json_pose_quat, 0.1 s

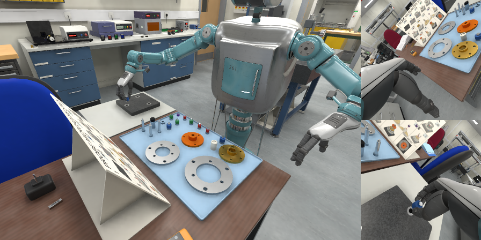R 548 -449 76, 1 0 -100, 100 9 1, 16, tips 15 31 124, 24 62 126, 7 62 125. L 470 400 153, 0 0 -100, -91 42 0, 96, tips 15 12 123, 21 -106 124, 4 -106 125. Base. Camera 1034 378 514, -64 -56 -53, -67 74 3
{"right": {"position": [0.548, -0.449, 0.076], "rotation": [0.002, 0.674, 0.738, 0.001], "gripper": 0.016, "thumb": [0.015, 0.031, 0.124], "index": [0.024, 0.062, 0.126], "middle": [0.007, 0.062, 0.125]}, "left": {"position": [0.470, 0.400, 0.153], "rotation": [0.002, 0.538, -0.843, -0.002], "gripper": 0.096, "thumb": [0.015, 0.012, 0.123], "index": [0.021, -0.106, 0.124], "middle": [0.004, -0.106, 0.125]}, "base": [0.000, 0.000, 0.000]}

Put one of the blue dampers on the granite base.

{"right": {"position": [0.549, -0.456, 0.062], "rotation": [0.003, 0.674, 0.738, 0.001], "gripper": 0.001, "thumb": [0.017, 0.049, 0.118], "index": [0.022, 0.052, 0.122], "middle": [0.006, 0.054, 0.122]}, "left": {"position": [0.470, 0.401, 0.153]}}
